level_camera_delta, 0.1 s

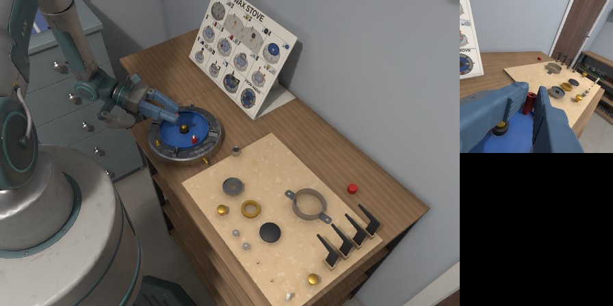R -162 745 721, 92 29 -25, -26 -2 -97, 14. Camera 893, 0 78 62, 100 1 0

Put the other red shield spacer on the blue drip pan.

R489498525499496493497
